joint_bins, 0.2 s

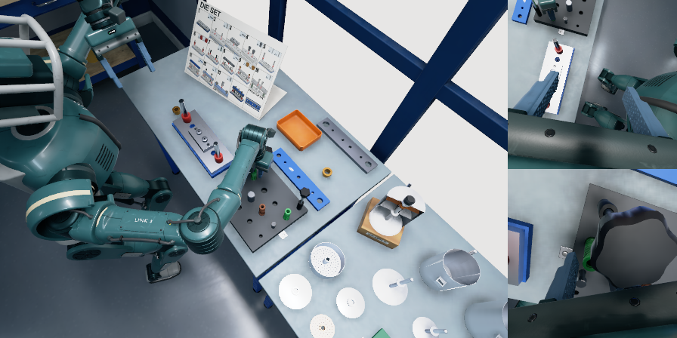R joints 97 33 -102 83 -83 82 5, 530 -167 922, 0 0 -100, 70 -72 0, 38. L joints 118 36 -57 114 125 -91 -159, 286 43 1254, 15 -50 -85, -96 -28 0, 82. Torso joints 362. Base. Camera 349 -600 1808, 18 44 -88, 93 -38 1

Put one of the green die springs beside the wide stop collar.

128 128 128 128 128 128 130 0 128 128 128 128 128 128 128 190 128 128 128 128
